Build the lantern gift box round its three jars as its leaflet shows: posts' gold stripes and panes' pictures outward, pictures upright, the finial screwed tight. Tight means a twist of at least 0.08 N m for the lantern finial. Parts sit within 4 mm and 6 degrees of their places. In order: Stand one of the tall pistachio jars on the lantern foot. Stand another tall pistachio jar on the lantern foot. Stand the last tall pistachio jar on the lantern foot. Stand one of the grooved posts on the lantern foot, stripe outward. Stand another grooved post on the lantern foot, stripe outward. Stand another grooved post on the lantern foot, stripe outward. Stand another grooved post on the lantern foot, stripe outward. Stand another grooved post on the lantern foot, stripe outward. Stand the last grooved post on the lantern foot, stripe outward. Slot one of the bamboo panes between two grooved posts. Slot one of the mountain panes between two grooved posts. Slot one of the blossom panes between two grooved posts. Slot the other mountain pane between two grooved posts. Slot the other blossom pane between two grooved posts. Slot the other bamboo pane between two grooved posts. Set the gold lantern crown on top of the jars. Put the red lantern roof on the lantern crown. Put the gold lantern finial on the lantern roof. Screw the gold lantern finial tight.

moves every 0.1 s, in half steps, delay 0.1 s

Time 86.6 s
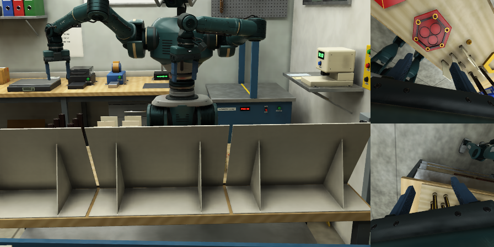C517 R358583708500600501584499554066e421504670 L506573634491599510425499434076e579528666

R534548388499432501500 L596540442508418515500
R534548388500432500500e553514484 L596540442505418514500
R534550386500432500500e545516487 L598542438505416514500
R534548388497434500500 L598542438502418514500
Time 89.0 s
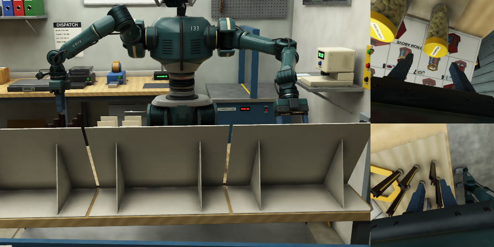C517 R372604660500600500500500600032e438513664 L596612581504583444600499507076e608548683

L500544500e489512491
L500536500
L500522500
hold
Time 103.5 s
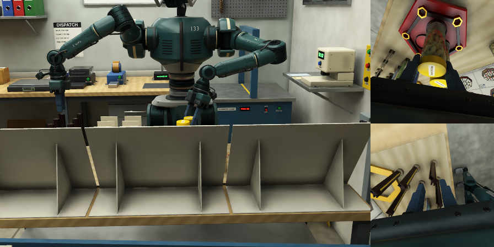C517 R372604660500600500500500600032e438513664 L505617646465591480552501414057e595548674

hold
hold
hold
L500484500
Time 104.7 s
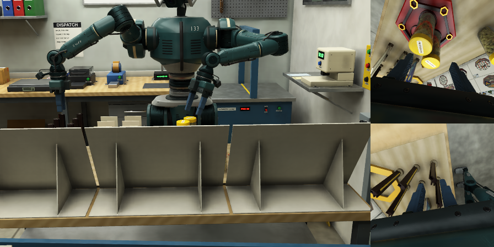C517 R372604660500600499500501600032e438513664 L510604638468593482548500412076e597540674

L559516398506514489500
L559520398505514487500
L560520400504514486500
L553518412503512489500
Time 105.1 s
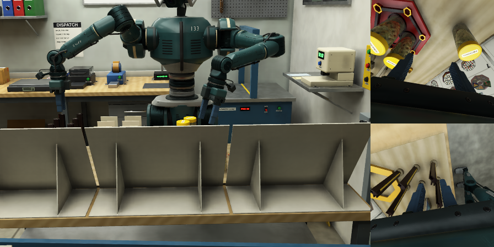C517 R372604660500600499500501600032e438513664 L525608613475597491538501407076e589542669

L540514431502508490500
L526508457500506494500
L511502482
L503500494499500499500
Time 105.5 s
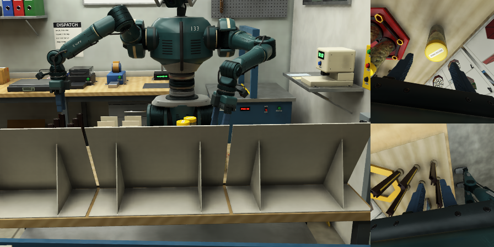C517 R372604660500600500500500600032e438513664 L532610601480598495532502405076e582544667

hold
hold
L501526501499500499500
L503550503
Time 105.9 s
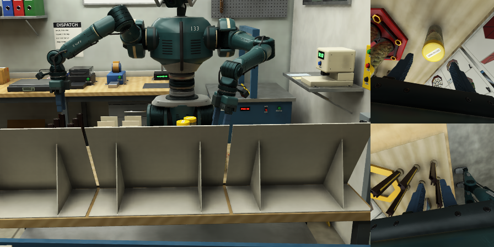C517 R372604660500600500500500600032e438513664 L532610600480598494532501405076e582545666

L503560503
L501552501
L501534501
hold
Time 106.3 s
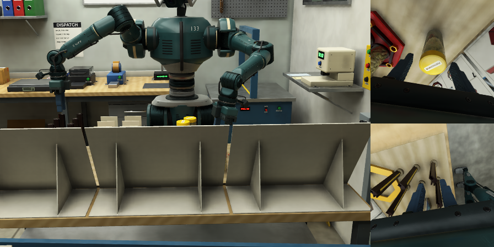C517 R372604660500600500500500600032e438513664 L533621601481598494532501405076e581550667

hold
hold
L500500500499500499460
L500500500500500500460
L500500500500500500460
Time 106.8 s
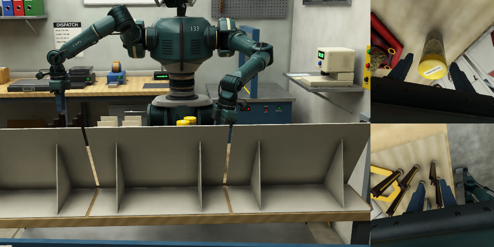C517 R372604660500600500500500600032e438513664 L533623601481598494532500405076e580550667

L500500500501500499460
L500500500501500499460
L499498499500500500460
L499498499499500501490
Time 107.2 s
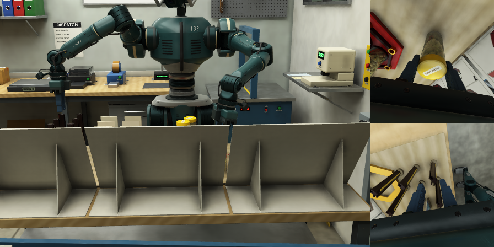C517 R372604660500600500500500600032e438513664 L533623601482598494532500405051e580550666

L500498500500500500490
L501482501500500500490
L500454500
L499420501
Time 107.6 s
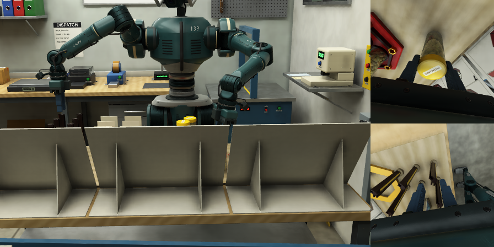C517 R372604660500600500500500600032e438513664 L533622601482598494532500405051e580550667

L496396504500502500500e514440501
L485386516500506500500
L469392534500512500500
L455406552500518500500
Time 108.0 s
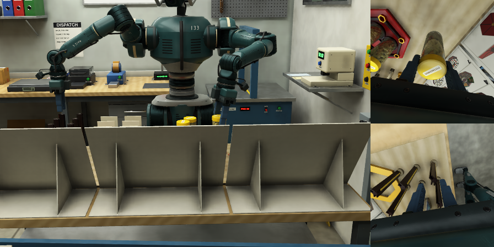C517 R372604660500600499500501600032e438512663 L530598603481598494529500404051e585536667

L440418565500522500500
L431434576501526499500
L425446581503530500500
L424458585501530501500
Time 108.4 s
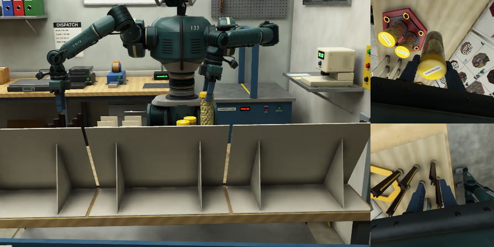C517 R372604660500600500500500600032e438512663 L517582618481598497512500401051e584528668

L424466585500530500500
L424476585500530500500
L425484584501530501500
L433500575503526500500
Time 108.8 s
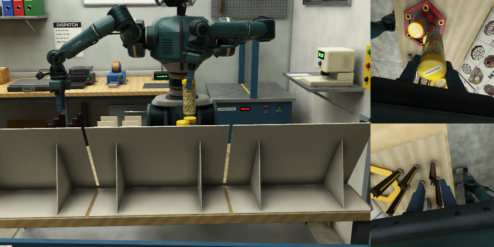C517 R372604660500600500500500600032e438512663 L501575636481598502489500401051e578525666

L449516557503520500500e468498491
L468538537501514501500
L485558516
L495576507500502500500
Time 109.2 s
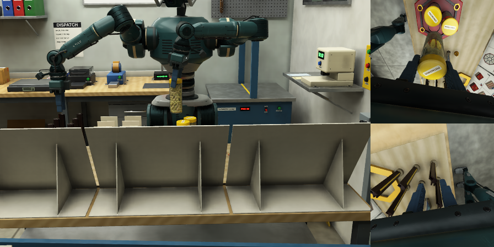C517 R372604660500600500500500600032e438513664 L491581647481598505476501403051e574527664

L499588501
L500592500
L501594499
L501584499
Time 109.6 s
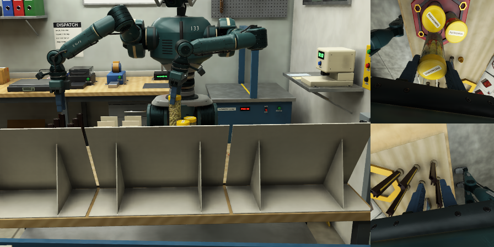C517 R372604660500600500500500600032e438513664 L491600647481598506476501403051e573538663

L501570501
L501546501
L500520500
hold
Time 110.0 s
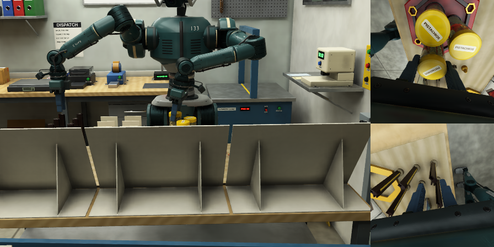C517 R372604660500600500500500600032e438513664 L491613647481598505476501403051e572543663

hold
L500502500501500501500
L500508500
L501514499
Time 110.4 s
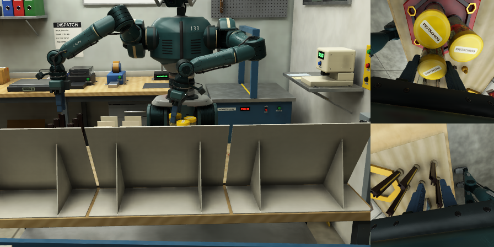C517 R372604660500600500500500600032e438513664 L491614647481598506476501403051e572544663

L500514500
L499516501
L500514500
L500508500501500501500
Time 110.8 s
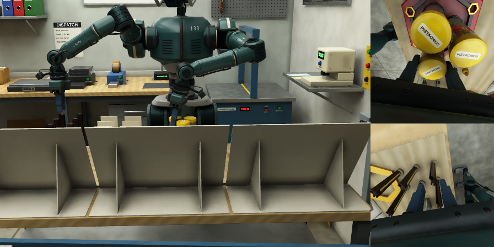C517 R372604660500600500500500600032e438513664 L491618647481598506476501403051e572546664

hold
hold
L500504500500500500514
L500504500500500500512
hold
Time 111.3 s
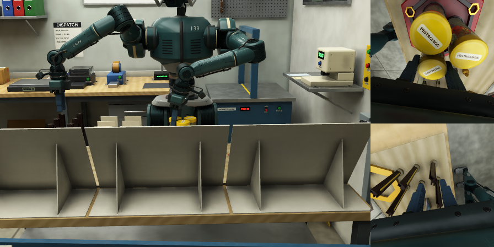C517 R372604660500600499500501600032e438513664 L491618647481598506476501403052e572546664

hold
L500484500
L500454500
L503436500
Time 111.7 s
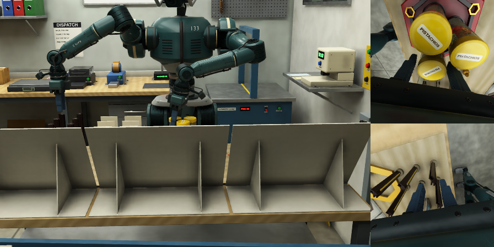C517 R372604660500600500500500600032e438513664 L491616647481598506476501403063e572544663

L506442500
L526458498500498500500
L555474496499496496500e546474512
L588488493500494494500e568478525
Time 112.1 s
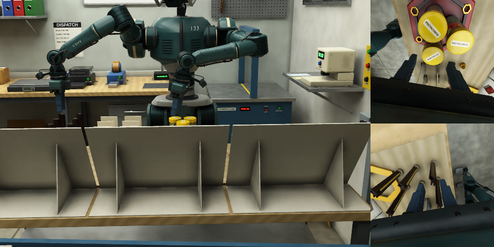C517 R372604660500600500500500600032e438513664 L495605647481598505477501403063e578538665

L611498491499492493500
L624506491499490493500
L624510491499490493500
L624514491500490492500
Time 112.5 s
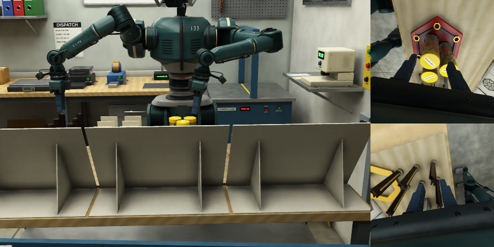C517 R372604660500600500500500600032e438513664 L519604645485599503483501401063e597537674

L626514491499492490500
L626514491499492490500e568496560
L626514491500490492500e558492558
L624512491500490492500
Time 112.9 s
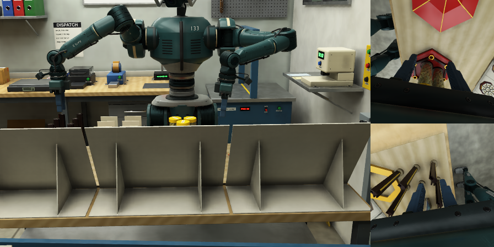C517 R372604660500600500500500600032e438513664 L543607643490600502489501401063e609536683

L625512489499490493500
L624514491500490492500
L624516491499492490500
L609512493500492492500
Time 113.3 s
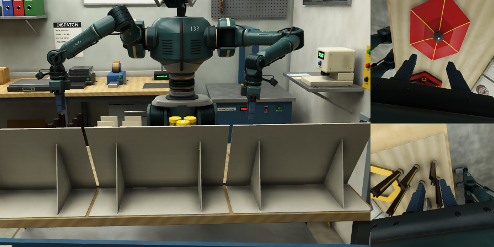C517 R372604660500600499500501600032e438513664 L570610641495600502496501400063e619537696

L587508494500494494500
L553506496499496496500
L521504497
hold
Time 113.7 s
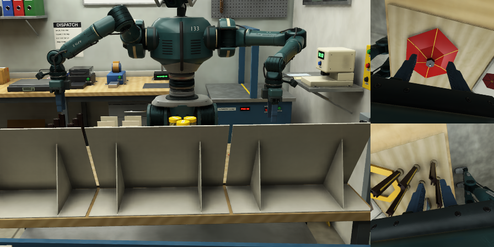C517 R372604660500600499500501600032e438513664 L589612640500600501501501400063e624538703

hold
hold
R497518503503498500500
R493536504504496502500
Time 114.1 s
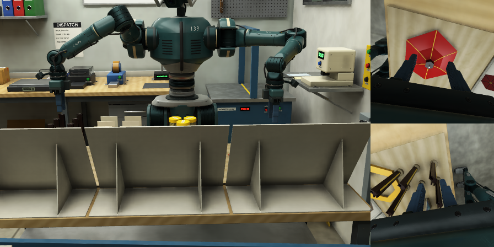C517 R372604660500600500500500600032e438513664 L589612640500600501501501400063e623538703

R493544504
R499538501
R501524501
hold
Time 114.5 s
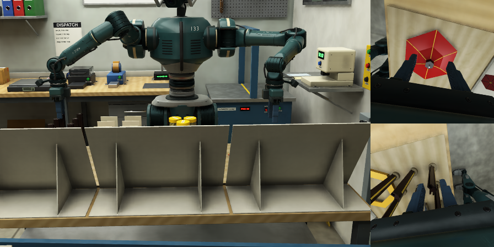C517 R371613661499600502498498600032e436518662 L589612640500600501501501400063e623538703

hold
hold
R500500500500500500468
hold
hold
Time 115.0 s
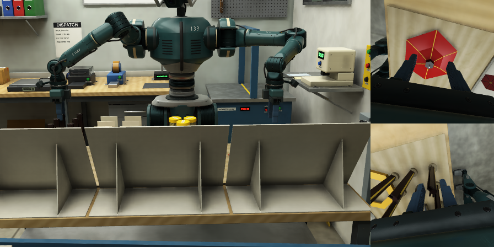C517 R371614661499600501498499600025e436519662 L589612640500600501501501400063e623538703

hold
hold
hold
Re488482505
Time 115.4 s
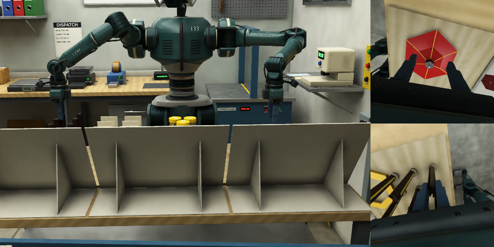C517 R371614661499600501498499600015e436519662 L589612640500600501501501400063e623538703

Re474462513
Re461450519
Re455448525
R499498499e456452526
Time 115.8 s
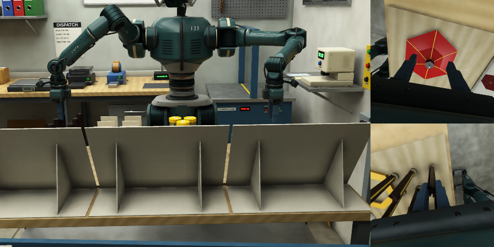C517 R371614661499600502498498600015e431512664 L589612640500600501501501400063e623538703

R499484499e472456526
R499452499e499456523
R501418499e527452521 L501498501
R501390499e541444525
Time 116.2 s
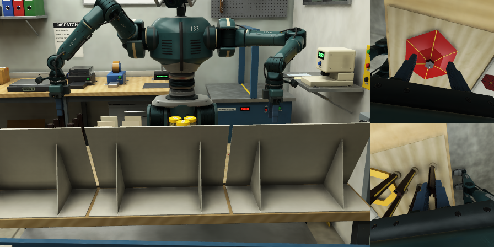C517 R371607661499600501498499600015e426502670 L589612640500600501501501400063e623538703

R501376499e545444529
R503374500e544448533
R511384498500496500500e544454533
R527398494500488500500e548460532
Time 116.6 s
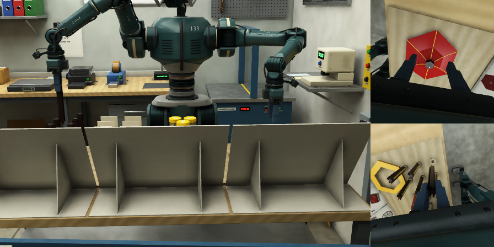C517 R372580660499600501498499600015e435490676 L589612640500600501501501400063e624538703

R551418491501478499500e559466533
R581440486501466499500e575470538
R606462483500456500500e586476541
R618482482500450500500e589484541
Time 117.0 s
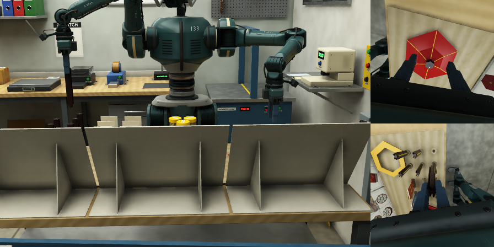C517 R389564657499600501473499596015e453481686 L589612640500600501501501400063e623538703

R624496479501448499500e583490544
R627508479501446499500e558480555
R626516481500446497500e527466565
R603514482499456499500e516474550
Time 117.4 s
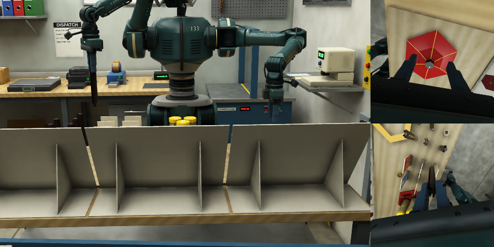C517 R416565653499600501438498578015e467477698 L589612640500600501501501400063e623538703

R556506490499478499500
hold
hold
hold
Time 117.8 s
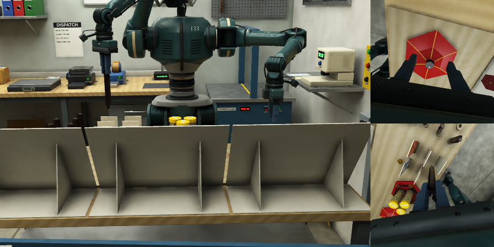C517 R423565652499600501430499572015e468475701 L589612640500600501501501400063e623538703

hold
R467496505508510503500
R434492514517522506500
R421486517519528509500
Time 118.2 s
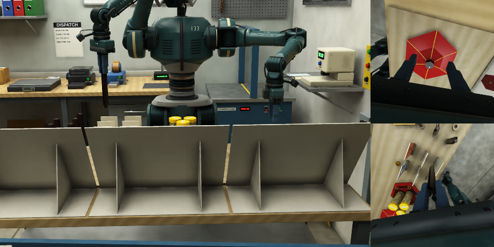C517 R418565653498600505434495575015e467476699 L589612640500600501501501400063e624538703

R422482522522528512500
R424476526523528517500
R425470530525530518500
R426462535526532520500e478520466
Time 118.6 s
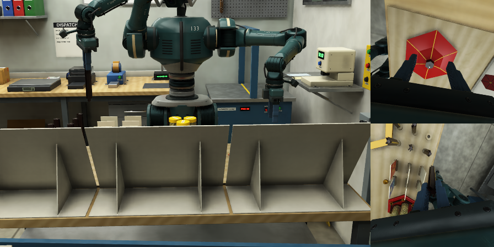C517 R399559659490596525456473586015e461481688 L589612640500600501501501400063e624538703

R429454538527534524500e479520468
R434442541530536530500
R444430540534538534500
R459418535536542540500
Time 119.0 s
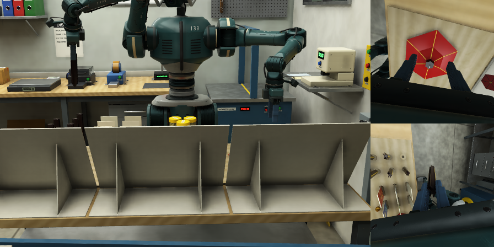C517 R385547667482585549488448585015e458487681 L589612640500600501501501400063e623538703

R472410531539544546500
R486412529541546552500e498548464
R496420531543548553500e492550464
R492438545546550553500e484558461
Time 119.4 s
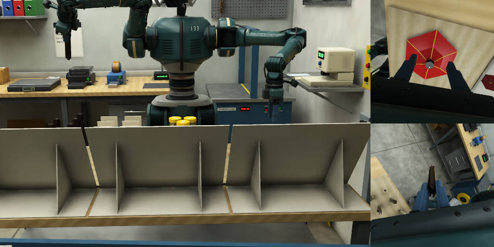C517 R382528674477558578537431562015e457497673 L589612640500600501501501400063e624538703

R484456560548552553500e472566458
R485464570550554555500e467568460
R492462572551552556500e462570464
R508456563555550561500e465572470
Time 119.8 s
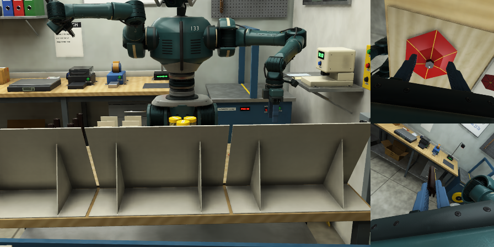C517 R379520686494523597576438520015e452507666 L589612640500600501501501400063e624538703

R525452545558546564500e469574474
R543454523560542567500e476596476
R558460504562538568500e470636479
R572474484562532571500e469670493
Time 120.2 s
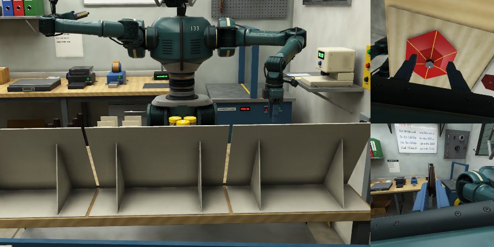C517 R388509694530481594595492468015e444533660 L589612640500600501501501400063e624538703

R582488466563528573500e454686515
R586510455563522570500e438688542
R588528448562518568500e426674567
R589550446562512568500e416654589
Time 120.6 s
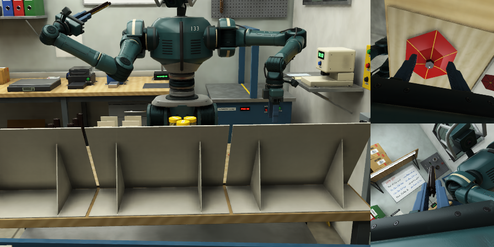C517 R406510685559466573576556465015e432571667 L589612640500600501501501400063e624538703

R592570447563508570500e411630605
R589584452558502567500e416596603
R588588460551498565500e423564594
R592578468538494560500e442530564
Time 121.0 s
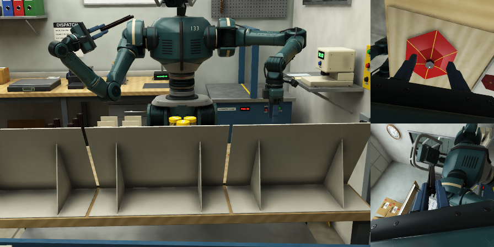C517 R424525675575470559541591494015e418590684 L589612640500600501501501400063e624538703

R599562470528490558500e444502537
R605542473516490553500e440474508
R607528476504490553500e444450483
R606518480495492551500e455432462
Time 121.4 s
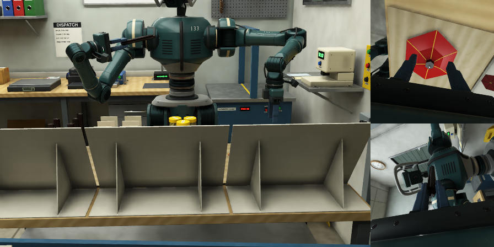C517 R448538669578496562494599514015e403589691 L589612640500600501501501400063e624538703

R606516483489494550500e466418450
R600520485486496553500e476410446
R596524486482498557500e490402441
R589530485476504560500e506402441
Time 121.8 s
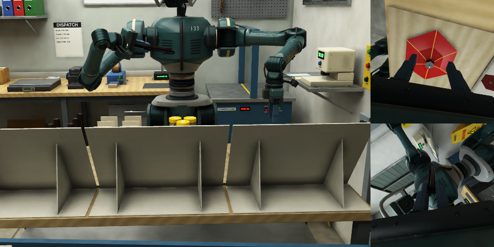C517 R470544665569532565454589504015e399571680 L589612640500600501501501400063e623538703

R577536481470506562500e518404446
R562540476466510561500e521402454
R545538470463512558500e520400463
R526536463462514556500e524408470
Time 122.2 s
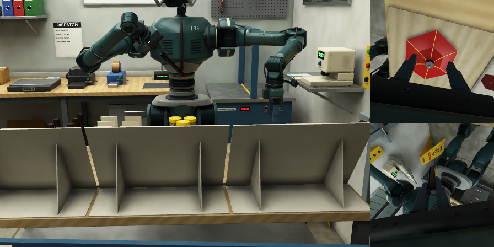C517 R482553661551569552422563493015e402556672 L589612640500600501501501400063e623538703

R513532458461516552500e524414479
R500526452459518548500e520416487
R488520448460518545500e513414496
R476512444460518545500e516420499
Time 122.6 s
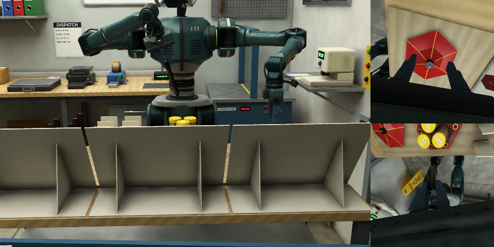C517 R483560650519596520403521492015e407532667 L589612640500600501501501400063e624538703

R469506442461518541500e513428505 L500502500
R477500459472512526500e508446506
hold
hold
